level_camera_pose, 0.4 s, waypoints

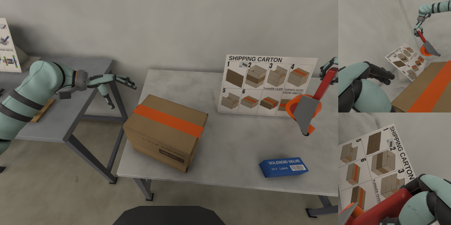R 581 327 433, 11 99 6, -46 0 89, 17, tips 12 21 105, 17 49 105, 3 52 105. L -160 347 361, 55 83 -13, -73 39 -56, 81, tips 13 11 103, 18 -89 104, 4 -89 105. Base. Head 0 45. Camera 619, 0 77 64, 100 0 0
R645582358511599506454500589017t500500500i500500500m500500500 L460587340555583487427539444081t500500500i500500500m500500500 B500500500 E500500

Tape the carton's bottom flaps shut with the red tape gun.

R633589351531594516454500589002t506533486i499479490m500492497 L456588345567565464442516420081 E502500
